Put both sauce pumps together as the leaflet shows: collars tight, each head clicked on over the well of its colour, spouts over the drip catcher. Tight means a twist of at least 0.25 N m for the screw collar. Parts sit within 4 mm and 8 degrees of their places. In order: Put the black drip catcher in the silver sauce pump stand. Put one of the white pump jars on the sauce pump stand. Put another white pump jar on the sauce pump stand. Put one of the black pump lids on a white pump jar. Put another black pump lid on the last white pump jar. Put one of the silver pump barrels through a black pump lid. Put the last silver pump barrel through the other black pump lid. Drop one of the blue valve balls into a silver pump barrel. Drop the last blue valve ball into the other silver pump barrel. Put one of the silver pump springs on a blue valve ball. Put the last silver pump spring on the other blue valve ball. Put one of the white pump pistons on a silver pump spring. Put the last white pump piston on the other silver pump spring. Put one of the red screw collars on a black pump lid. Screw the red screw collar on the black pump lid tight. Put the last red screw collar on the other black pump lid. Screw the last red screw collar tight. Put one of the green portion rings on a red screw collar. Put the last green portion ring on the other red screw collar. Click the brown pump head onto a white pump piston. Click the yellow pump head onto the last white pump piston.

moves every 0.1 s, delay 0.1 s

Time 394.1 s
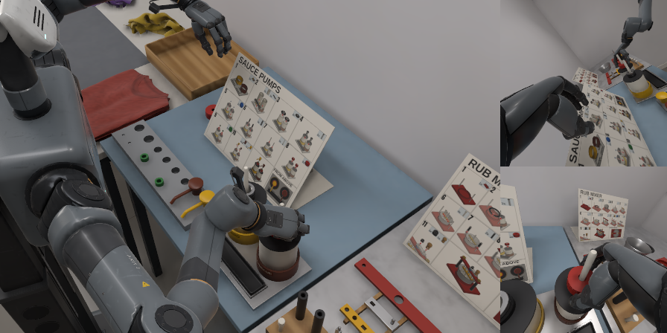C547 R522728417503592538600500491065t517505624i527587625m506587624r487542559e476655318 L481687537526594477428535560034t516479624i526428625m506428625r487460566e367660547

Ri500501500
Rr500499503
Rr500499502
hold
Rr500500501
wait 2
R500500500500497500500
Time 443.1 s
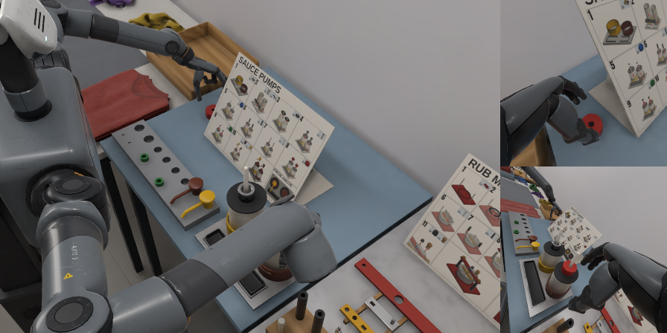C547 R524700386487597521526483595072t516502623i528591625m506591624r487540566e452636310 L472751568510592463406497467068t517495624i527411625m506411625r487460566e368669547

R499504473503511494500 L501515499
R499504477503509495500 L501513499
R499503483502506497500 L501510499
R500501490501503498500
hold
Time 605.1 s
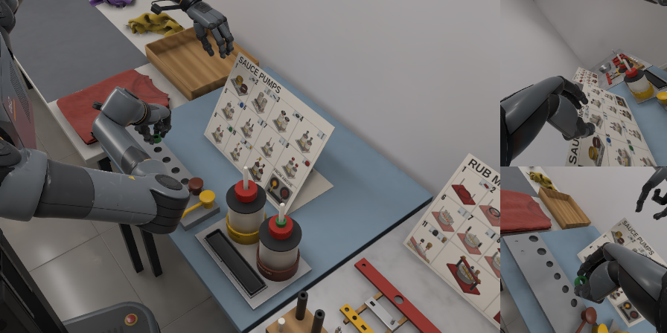C547 R441724491499600502549499587017t516528624i525560625m506562624r487542557e464667387 L482687537526594477428535560040t516482624i526425625m506425625r487460567e373625543

R527479476500506500500
R528480476499507500500e513488475
R530480475499507500500
R531480475499507500500
R531481475500507500500
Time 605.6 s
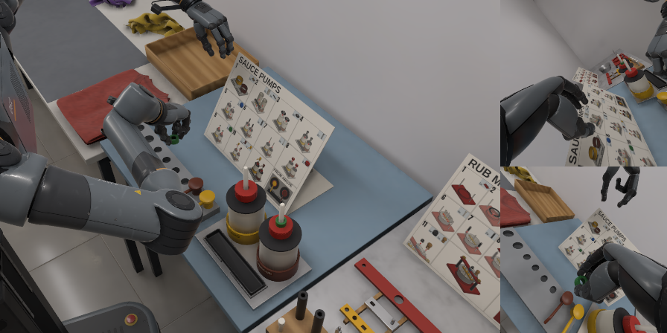C547 R456713478499600502560499580017t516528623i525560625m506562624r487542557e471662373 L482687537526594477428535560040t516482624i526425625m506425625r487460567e373625543

R531481476500507500500e507485474
R531481476499507500500
R531481475499507500500
R531481475500506500500
R532482475500506500500
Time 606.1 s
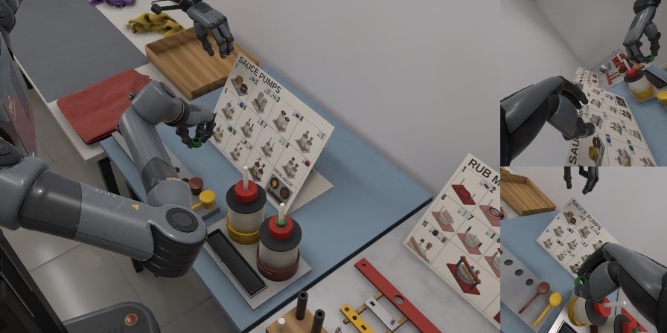C547 R474701463499600502570499571017t516528623i525560625m506562624r487542557e474653355 L482687537526594477428535560040t516482624i526425625m506425625r487460567e373625543

R532484475500507500500e501484476
R531488477500507500500
R530492480499506500500
R530497483499506500500
R530499484500506500500
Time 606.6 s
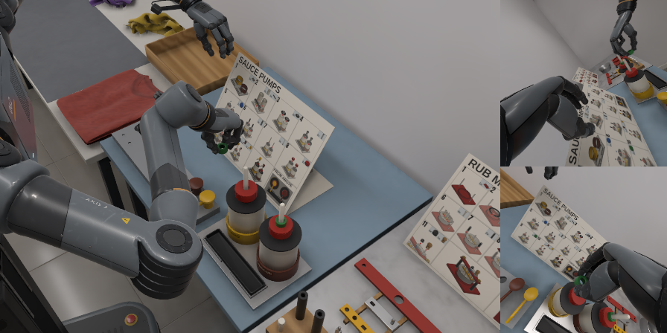C547 R491696452499600502578500562017t516528623i525560625m506562624r487542557e474647345 L482687537526594477428535560040t516482624i526425625m506425625r487460567e373625543

R527501485500505500500t502512497r500501499
R524503487500504499500
R517505490500503499500
R508507495
R502508499
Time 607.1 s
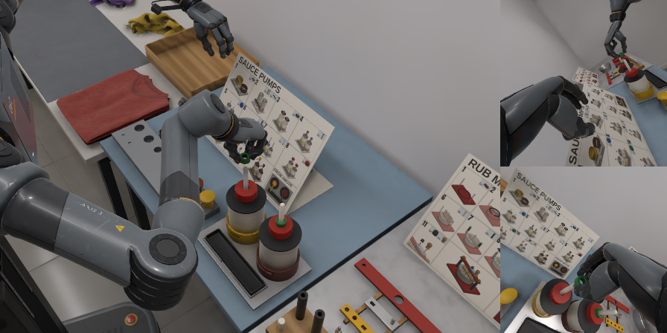C547 R502698446499600502582499557017t517528623i525560625m506562624r486543556e473646341 L482687537526594477428535560040t516482624i526425625m506425625r487460567e373625543

R499508500
R499507500e500500501
R500506500
R501503500
R500502500
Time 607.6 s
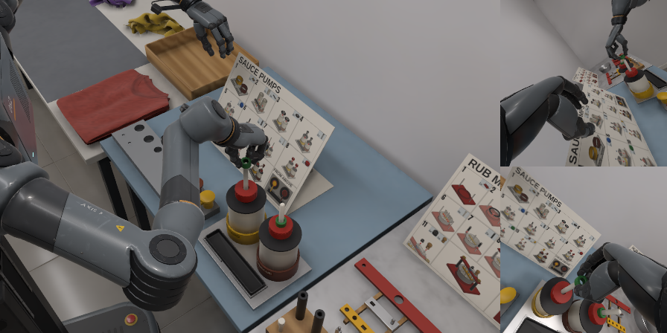C547 R502701446500600502582499557017t517528623i525560625m506562624r486543556e473647341 L482687537526594477428535560040t516482624i526425625m506425625r487460567e373625543

hold
R499500500
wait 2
R500500500
R499501500
R499502501
R499503501
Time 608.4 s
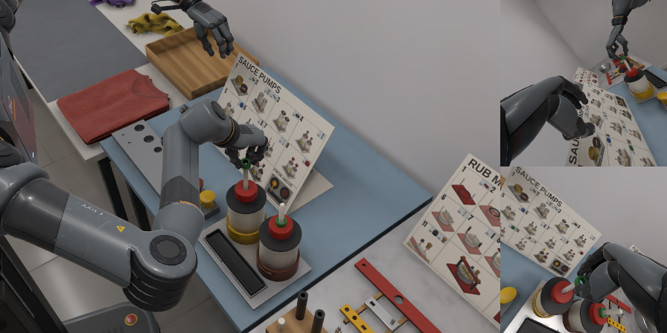C547 R501702446500600502582499557017t517528623i525560625m506562624r486543556e473647341 L482687537526594477428535560040t516482624i526425625m506425625r487460567e373625543

R499504500
R499505500
R500505500
R500504500
R500504500
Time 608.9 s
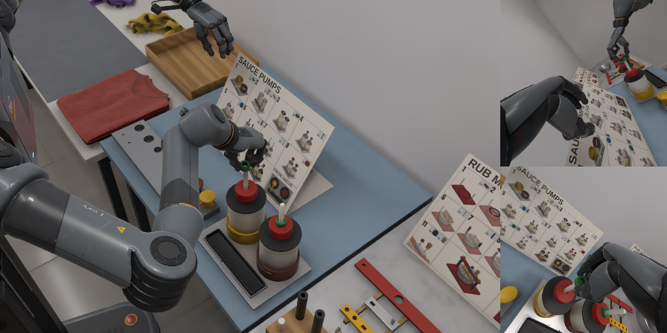C547 R501704446500600502582499557017t517528623i525560625m506562624r486543556e472648342 L482687537526594477428535560040t516482624i526425625m506425625r487460567e373625543

R500504500
R500504500
R500504499
R500505499
R499505499
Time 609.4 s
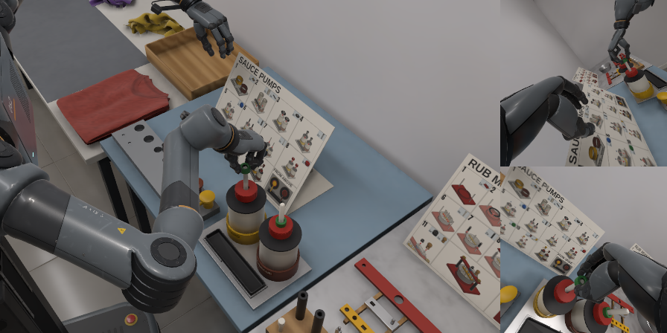C547 R501707446500600502582499557017t517528623i525560625m506562624r486543556e472650342 L482687537526594477428535560040t516482624i526425625m506425625r487460567e373625543

R499504500
hold
R500501500
hold
hold
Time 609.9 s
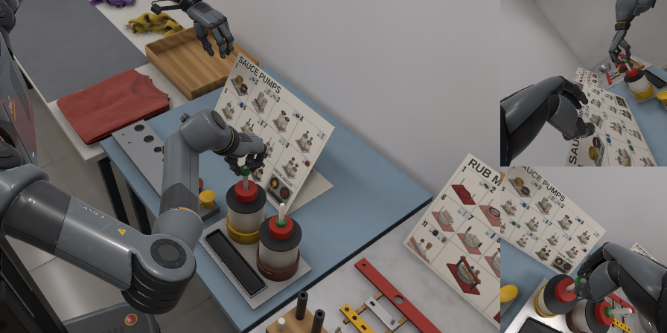C547 R501708446500600502582499557017t517528623i525560625m506562624r486543556e472650342 L482687537526594477428535560040t516482624i526425625m506425625r487460567e373625543

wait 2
R500501500
R500502500
R500505500
R500506500
R500508500
